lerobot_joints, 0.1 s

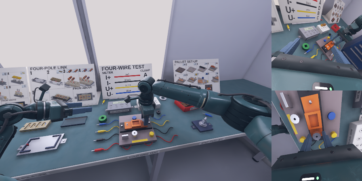R joints 88 7 -88 79 87 -90 140, 476 30 65, 1 0 -100, 93 36 1, 36. L joints -10 43 34 130 -94 69 -5, 415 311 165, 72 -56 -40, -48 -83 28, 110. Torso joints 247. Base. Camera 118 15 458, 85 14 -51, 17 -99 0
{"right_j1.pos": 87.6, "right_j2.pos": 7.5, "right_j3.pos": -88.5, "right_j4.pos": 79.0, "right_j5.pos": 87.0, "right_j6.pos": -90.3, "right_j7.pos": 140.2, "right_grip.pos": 32, "left_j1.pos": -10.0, "left_j2.pos": 43.1, "left_j3.pos": 34.3, "left_j4.pos": 130.0, "left_j5.pos": -93.6, "left_j6.pos": 69.1, "left_j7.pos": -4.9, "left_grip.pos": 100, "t1.pos": 247.0, "forward.pos": 0.0, "left.pos": 0.0, "turn_left.pos": 0.0}

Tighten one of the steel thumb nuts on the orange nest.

{"right_j1.pos": 87.6, "right_j2.pos": 7.5, "right_j3.pos": -88.5, "right_j4.pos": 79.0, "right_j5.pos": 87.0, "right_j6.pos": -90.3, "right_j7.pos": 140.3, "right_grip.pos": 38, "left_j1.pos": -10.0, "left_j2.pos": 43.1, "left_j3.pos": 34.3, "left_j4.pos": 130.0, "left_j5.pos": -93.6, "left_j6.pos": 69.2, "left_j7.pos": -4.9, "left_grip.pos": 100, "t1.pos": 247.0, "forward.pos": -0.2, "left.pos": 0.0, "turn_left.pos": 0.0}
